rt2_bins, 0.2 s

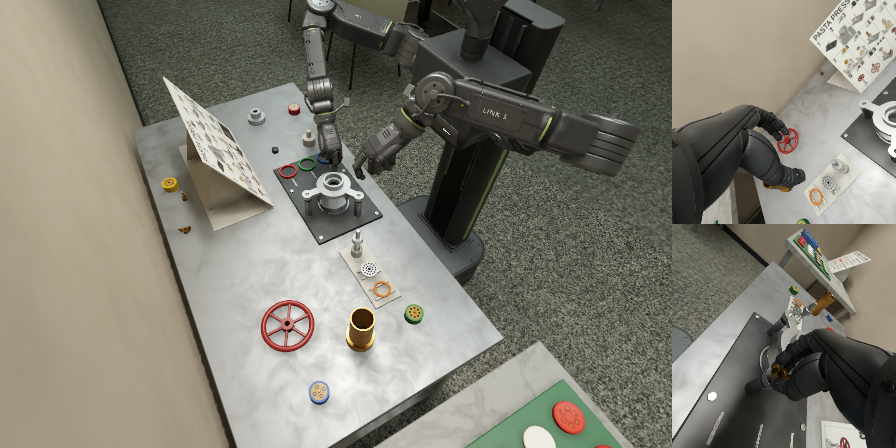R 419 -83 112, 0 0 -100, 22 97 -1, 8, tips 13 28 104, 22 47 106, 6 51 105, -9 36 47, -18 35 43. L 473 193 336, 0 0 -100, -98 19 0, 50, tips 13 -8 105, 20 -71 105, 5 -71 105, -8 -34 56, -18 -33 51. Base. Camera 831 656 916, -29 -52 -80, -87 49 0

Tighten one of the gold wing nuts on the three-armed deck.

0 128 128 128 128 128 100 255 128 128 128 128 128 128 128 128 128 128 128 128 128 128 128 128 128 128 128 128 128 97 128 128 128 128 128 128 128 128 128 128 128 128 128 128 128 128 128 128
